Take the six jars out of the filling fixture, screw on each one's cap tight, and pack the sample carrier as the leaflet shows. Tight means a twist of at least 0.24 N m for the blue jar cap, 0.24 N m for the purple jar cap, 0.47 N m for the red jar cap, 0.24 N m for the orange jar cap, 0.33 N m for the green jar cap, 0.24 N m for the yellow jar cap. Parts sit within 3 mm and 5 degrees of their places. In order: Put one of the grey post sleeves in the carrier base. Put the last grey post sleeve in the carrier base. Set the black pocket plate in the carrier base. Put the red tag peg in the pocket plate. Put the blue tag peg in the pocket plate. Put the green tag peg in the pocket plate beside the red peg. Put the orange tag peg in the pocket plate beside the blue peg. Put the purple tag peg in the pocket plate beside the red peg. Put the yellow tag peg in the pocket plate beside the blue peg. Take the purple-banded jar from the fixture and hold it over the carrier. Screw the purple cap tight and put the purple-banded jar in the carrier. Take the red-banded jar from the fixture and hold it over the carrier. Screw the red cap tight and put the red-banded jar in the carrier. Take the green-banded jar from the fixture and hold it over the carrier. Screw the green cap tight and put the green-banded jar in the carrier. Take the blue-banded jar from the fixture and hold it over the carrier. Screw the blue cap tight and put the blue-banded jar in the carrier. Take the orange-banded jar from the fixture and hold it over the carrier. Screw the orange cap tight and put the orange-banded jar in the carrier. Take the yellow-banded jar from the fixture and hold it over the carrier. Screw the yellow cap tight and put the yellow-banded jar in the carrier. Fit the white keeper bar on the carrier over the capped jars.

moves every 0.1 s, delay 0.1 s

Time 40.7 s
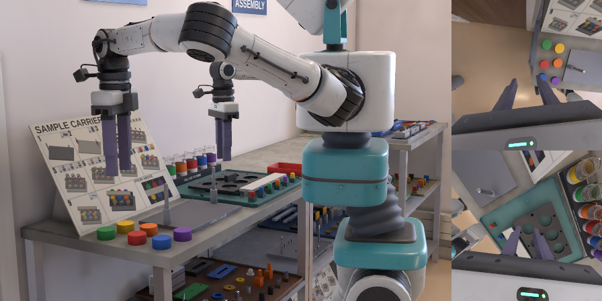C510 R497584695500600500455500589035e563521731 L441564559500600501527499596052e491493503

R510515547500464500500
R508517538500470500500
R504520522501483500500
R501520508
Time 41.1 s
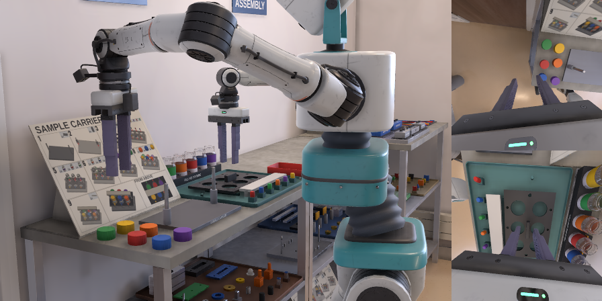C510 R501592716500600499415501552035e574525734 L441564559500600500527500596052e491493503

hold
R500503500
hold
hold
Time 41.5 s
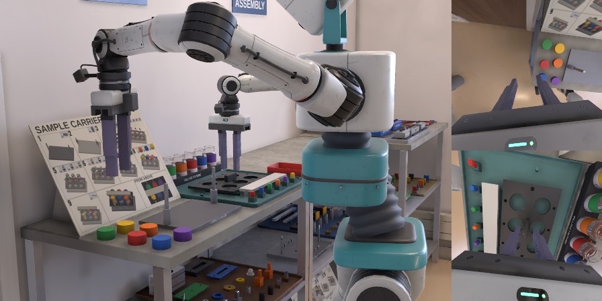C510 R501597717500600500414500551035e574526734 L441564559500600500527500596052e491493503

hold
R500507499
R500515499
R500519499
